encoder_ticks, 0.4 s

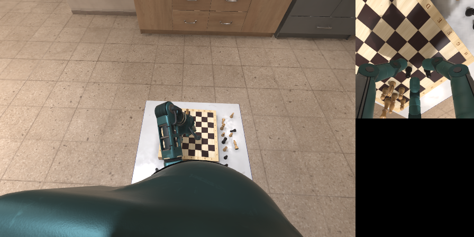R joints -30 13 97 -42 -105 -103, 433 118 517, 0 -1 -100, -50 87 0, 30, tips 0 -23 152, 20 12 152, -20 12 152. Torso joints 385. Camera 94 23 1264, 48 17 -86, 34 -94 0
1712,2191,3150,1572,855,874,30,0,-23,152,20,12,152,-20,12,152,385

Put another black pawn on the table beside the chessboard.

1702,2263,3034,1578,890,912,31,0,-23,152,20,12,152,-21,12,152,385
